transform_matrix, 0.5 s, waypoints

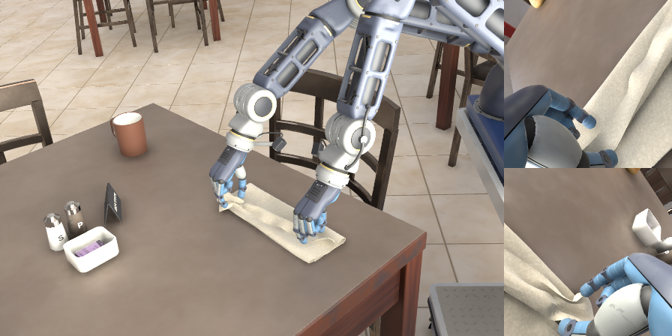R 840 97 786, -6 -5 -100, 74 67 -8, 18, tips 12 18 104, 12 61 105, 6 36 62, -8 34 55. L 667 217 781, -6 -6 -100, -73 -67 8, 18, tips 13 -18 104, 13 -61 105, 5 -36 62, -9 -33 55. Camera 656 1148 1501, 11 -85 -52, -99 -8 -8
right matrix: -0.675 0.735 -0.060 0.840 0.738 0.673 -0.050 0.097 0.004 -0.078 -0.997 0.786; gripper: 0.018; thumb: 0.012 0.018 0.104; index: 0.012 0.061 0.105; middle: 0.006 0.036 0.062; ring: -0.008 0.034 0.055
left matrix: 0.677 -0.734 -0.057 0.667 -0.736 -0.674 -0.055 0.217 0.002 0.079 -0.997 0.781; gripper: 0.018; thumb: 0.013 -0.018 0.104; index: 0.013 -0.061 0.105; middle: 0.005 -0.036 0.062; ring: -0.009 -0.033 0.055

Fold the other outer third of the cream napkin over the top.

right matrix: -0.676 0.724 -0.138 0.821 0.737 0.663 -0.128 0.081 -0.001 -0.188 -0.982 0.788; gripper: 0.029; thumb: 0.012 0.011 0.104; index: 0.012 0.068 0.105
left matrix: 0.677 -0.724 -0.136 0.658 -0.736 -0.665 -0.125 0.208 0.000 0.184 -0.983 0.784; gripper: 0.028; thumb: 0.013 -0.011 0.104; index: 0.013 -0.068 0.105; middle: 0.005 -0.037 0.062
